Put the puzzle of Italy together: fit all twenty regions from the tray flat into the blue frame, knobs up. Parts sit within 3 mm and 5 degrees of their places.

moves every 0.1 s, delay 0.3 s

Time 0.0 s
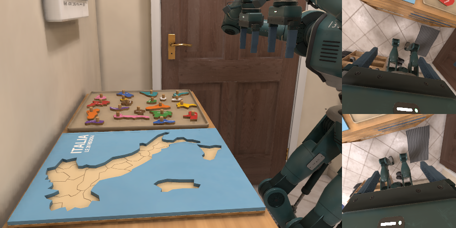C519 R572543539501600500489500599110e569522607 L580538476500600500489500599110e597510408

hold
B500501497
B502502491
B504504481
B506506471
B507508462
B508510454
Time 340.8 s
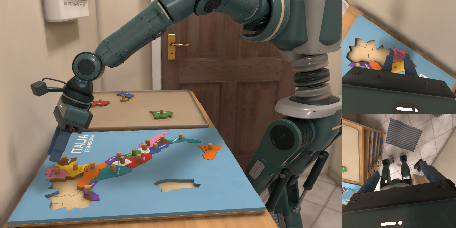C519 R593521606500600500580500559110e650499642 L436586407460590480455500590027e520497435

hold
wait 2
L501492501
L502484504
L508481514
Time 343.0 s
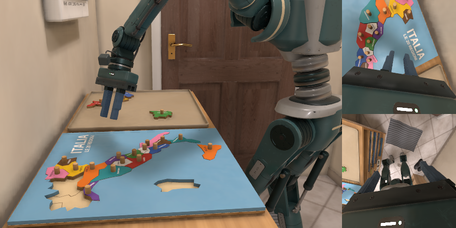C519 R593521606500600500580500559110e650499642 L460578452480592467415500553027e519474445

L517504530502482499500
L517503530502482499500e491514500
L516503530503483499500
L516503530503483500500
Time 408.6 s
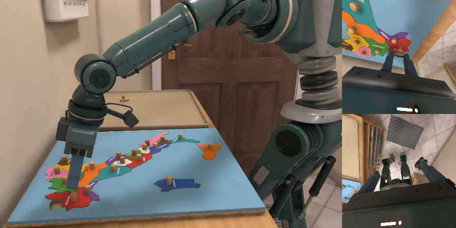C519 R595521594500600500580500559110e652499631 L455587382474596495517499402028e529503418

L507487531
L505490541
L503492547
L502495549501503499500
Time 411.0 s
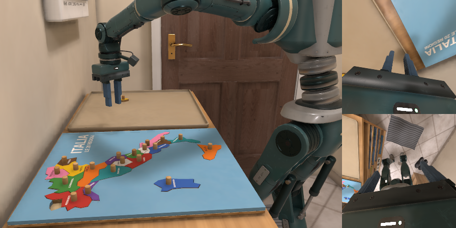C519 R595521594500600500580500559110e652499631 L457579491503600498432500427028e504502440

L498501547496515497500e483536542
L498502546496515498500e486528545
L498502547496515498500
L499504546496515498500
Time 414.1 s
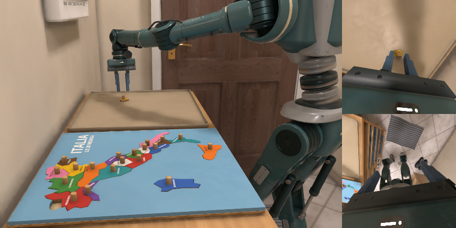C519 R595521594500600500580500559110e652499631 L452588564506598481404500471028e499528519

L500505500
L500505500500501500500
L500506500
L500506500
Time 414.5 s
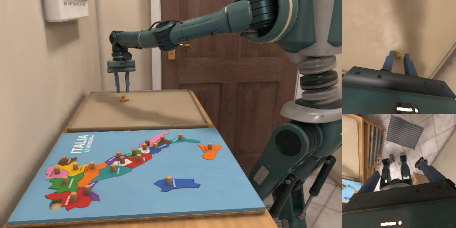C519 R595521594500600500580500559110e652499631 L452590564506598481404500471028e499528520

L500506500
L500506500
L500506499
L500505500
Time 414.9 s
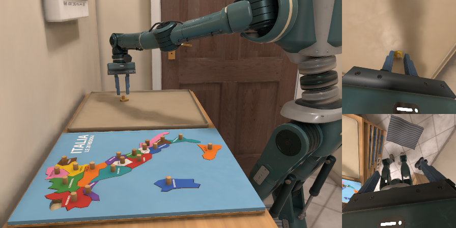C519 R595521594500600500580500559110e652499631 L452592564506598481404500472028e500529521

L499504500
L499503501
L500502500
hold
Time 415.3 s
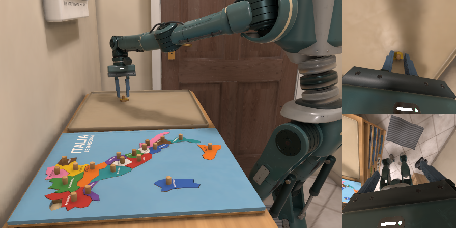C519 R595521594500600500580500559110e652499631 L452595564506598481404500472028e500530522

hold
hold
L500500500500500500473
hold
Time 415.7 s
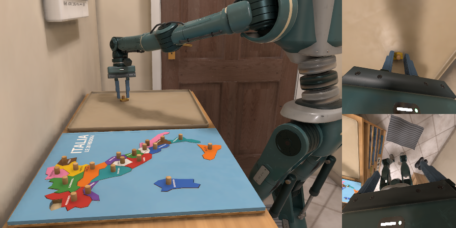C519 R595521594500600500580500559110e652499631 L452595564506598481404500472028e501530522

hold
hold
hold
hold
hold
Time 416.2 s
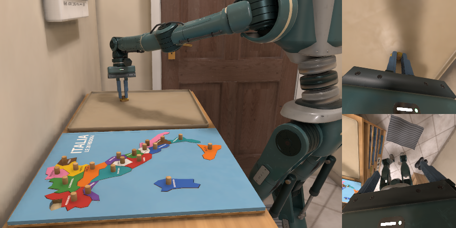C519 R595521594500600500580500559110e652499631 L452595564506598481404500472011e501530522

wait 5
L500492500
L500483499
L499473493
L499469486
L497472476500503500500
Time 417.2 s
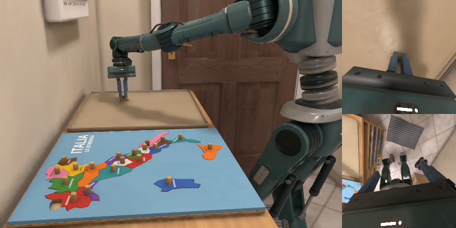C519 R595521595500600500580500559110e652499631 L452593564506598481404500472011e499529520

L496478468499507500500
L495485466499512499500
L494490470500516499500
L495494471500518499500
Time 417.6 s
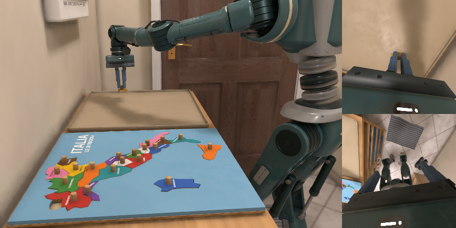C519 R595521595500600499580500559110e652499631 L451581557504598481403499475011e493528505

L495495470500518500500
L495496469500518500500
L495496470500518500500
L495497470500517500500
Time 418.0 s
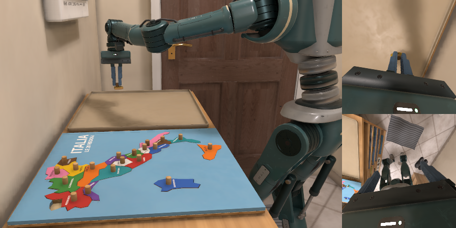C519 R595521595500600499580500559110e652499631 L449577544500598480400500498011e491527491

L495499469500517499500
L494500468500518499500
L494500468500518500500
L494499469500517500500
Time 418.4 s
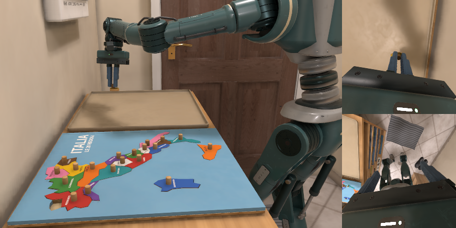C519 R595521595500600499580500559110e652499631 L447576531495598481403499524011e491524477

L495499470500517500500
L495499470500517500500
L495500470500517500500
L495500469500518499500
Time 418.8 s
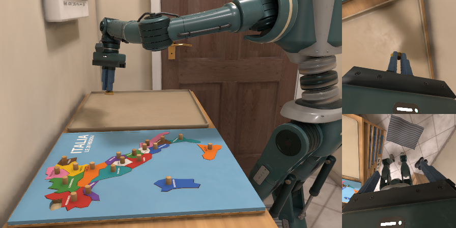C519 R595521594500600500580500559110e652499631 L444576517490598483412500548011e493521464

L496500469500518499500
L495501469500518500500
L495502470500517500500
L496502471500517500500
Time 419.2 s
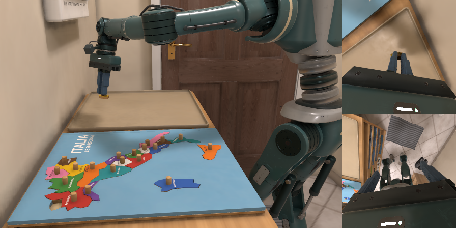C519 R595521595500600500580500559110e652499631 L442576504487598486428500570011e497515452

L497502470500518500500
L497502469500518500500
L496503469500518500500
L496503470500518500500
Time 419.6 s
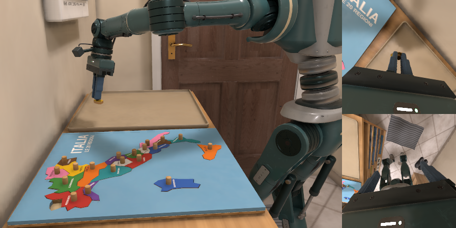C519 R595521594500600500580500559110e652499631 L440576492483598490448500586011e502508443

L496503469500517500500
L497503469500517500500
L497504469500518500500
L497504470500518500500
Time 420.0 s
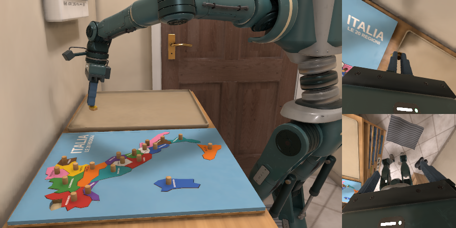C519 R595521594500600500580500559110e652499631 L439578479481598495473500596011e507501437

L497505470500517500500
L497507467499511500500
L497509466
L499510470
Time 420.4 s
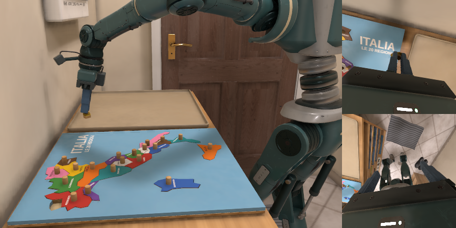C519 R595521594500600500580500559110e652499631 L438579467481598499495500600011e510497434

L500510479
L500506489
hold
hold
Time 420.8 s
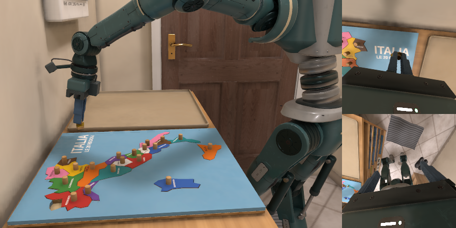C519 R595520594500600500580500559110e652499631 L437583453481598501504500600011e512496432

hold
B498501500
B490505500
B480512500
L501500498501500500500 B469518500
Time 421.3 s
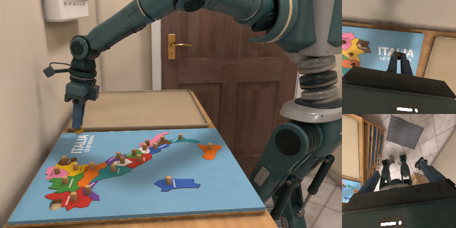C519 R595521594500600500580500559110e652499631 L437584451481598500504500600011e512496432

B459523500
B451527500
L500500499 B446530500
B443532500
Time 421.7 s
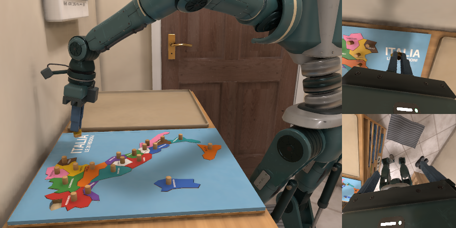C519 R596521584500600499580500559110e653499617 L438584440481598501504500600011e514496418

B442533500
B442532500
B446530500
B452527500
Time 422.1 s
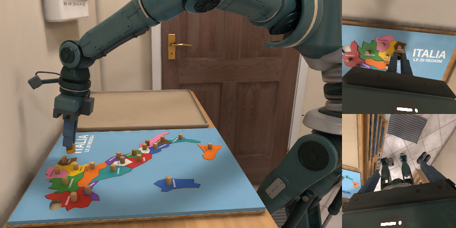C519 R599521557500600499580500559110e657499590 L441584414481598501504500600011e517496391

B458524500
B467519500
B477513500
B487507500
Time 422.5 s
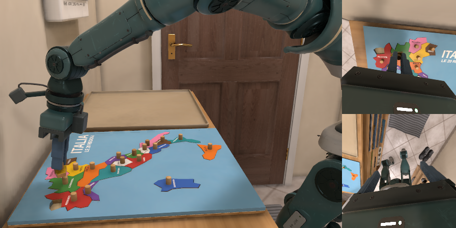C519 R602520532500600500580500559110e660499566 L445584389481598501504500600011e520496367

hold
hold
hold
hold
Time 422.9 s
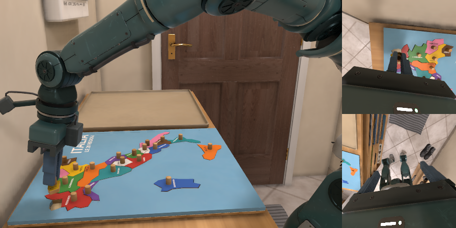C519 R604520522500600500580500559110e660499558 L446584379481598501504500600011e521496360

hold
hold
hold
hold
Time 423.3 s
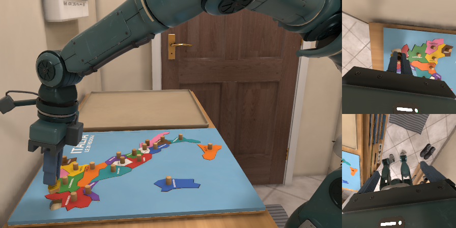C519 R603521522500600500580500559110e660499559 L446584379481598501504500600011e521496360

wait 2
L499501500
L499503500
L499504500
L500505499
L500506499
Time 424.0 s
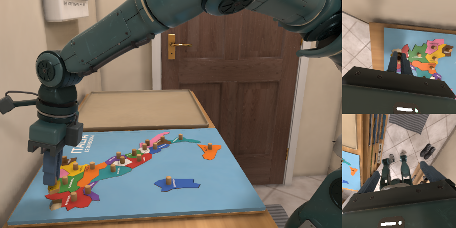C519 R603521522500600500580500559110e660499559 L446584379481598501504500600011e521496360

L500506500500501500500
L499506500
L499507500
L500507500
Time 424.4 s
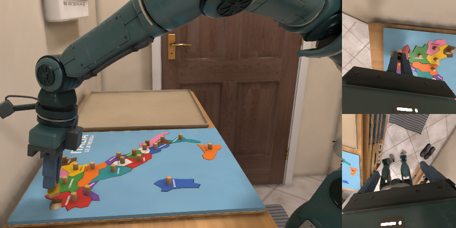C519 R603521522500600500580500559110e660499559 L445587379481598501504500600011e520497361

L500506500
L500504500
L500503500
L500503500
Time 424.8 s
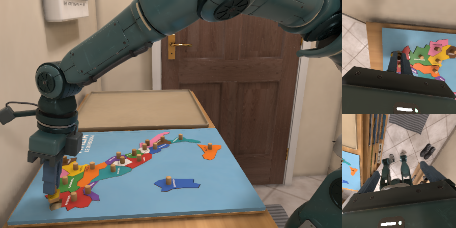C519 R603521522500600500580500559110e660499559 L445589379481598501505500600011e519498361

L500503500
L501503500
hold
L500501500
